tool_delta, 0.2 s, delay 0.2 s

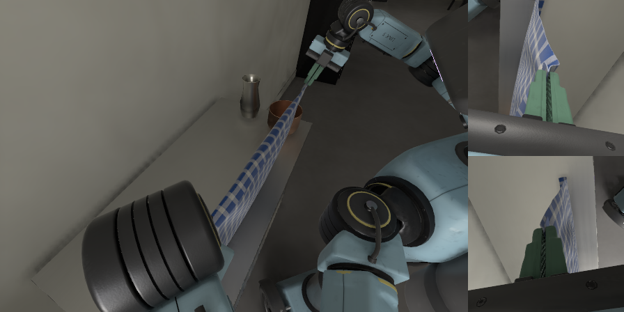R 251 342 666, -28 95 15, 84 32 -44, 3. L -72 342 121, -10 94 32, -87 -23 43, 3. Camera 743, -1 73 68, 100 1 0

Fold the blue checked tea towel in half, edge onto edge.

R500509473502500500498 L495488475499498500501
